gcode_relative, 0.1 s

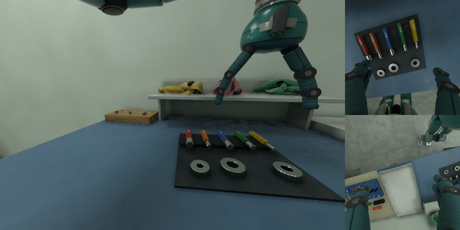R 332 -464 1255, 0 0 -100, 0 100 0, 126, tips 0 -75 146, 12 74 147, -12 74 147. L 467 -26 990, 0 0 -100, 0 -100 0, 126, tips 0 75 145, 12 -74 147, -12 -74 147. Base. Head 24 14. Camera 188 38 1015, 89 40 -25, 41 -91 0

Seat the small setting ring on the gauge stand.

T2 G91 G1 X-3.0 Y1.9 Z-3.0
T2 M100 (thumb) 0.0 -4.0 0.0
T2 M100 (index) 0.0 4.0 0.0
T2 M100 (middle) 0.0 4.0 0.0
